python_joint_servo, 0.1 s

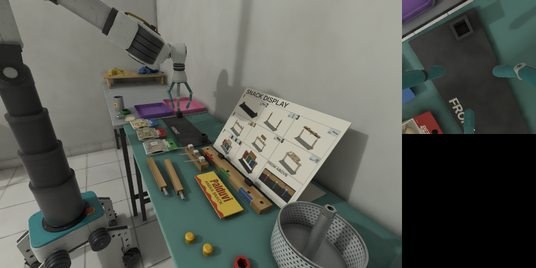R joints 55 23 -71 79 57 -86 124, 626 -103 98, 2 1 -100, 30 -95 -1, 73, tips 0 -43 199, 37 22 199, -37 21 199. Torso joints 498. Base. Camera 29 -911 441, 62 65 -45, 74 -67 4
arm.servo_j([0.958, 0.401, -1.245, 1.386, 1.001, -1.501, 2.173])
arm.gripper.move(0.073)
arm.move_thumb(0.000, -0.043, 0.199)
arm.move_index(0.037, 0.022, 0.199)
arm.move_middle(-0.037, 0.021, 0.199)
torso.move(0.498)
base.move(0.000, 0.000, 0.000)

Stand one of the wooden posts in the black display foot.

arm.servo_j([0.953, 0.513, -1.262, 1.526, 1.039, -1.505, 1.911])
arm.move_thumb(0.000, -0.044, 0.199)
arm.move_middle(-0.037, 0.022, 0.199)
